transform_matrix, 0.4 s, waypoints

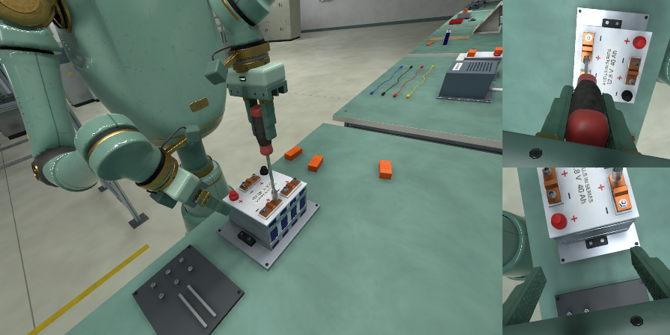R 346 -169 200, 1 50 -86, 100 -1 0, 94. L 404 -37 308, 7 0 -100, -99 14 -6, 29. Base. Camera 680 -335 504, -61 55 -57, 73 66 -15
right matrix: 0.011 1.000 0.008 0.346 0.864 -0.013 0.504 -0.169 0.504 0.002 -0.864 0.200; gripper: 0.094
left matrix: -0.139 -0.988 0.066 0.404 -0.990 0.139 0.001 -0.037 -0.010 -0.065 -0.998 0.308; gripper: 0.029
base: 0.000 0.000 0.000

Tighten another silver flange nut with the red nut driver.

right matrix: 0.011 1.000 0.008 0.346 0.864 -0.013 0.504 -0.170 0.504 0.001 -0.864 0.200
left matrix: -0.735 -0.674 0.078 0.405 -0.676 0.737 0.000 -0.038 -0.057 -0.053 -0.997 0.308; gripper: 0.020
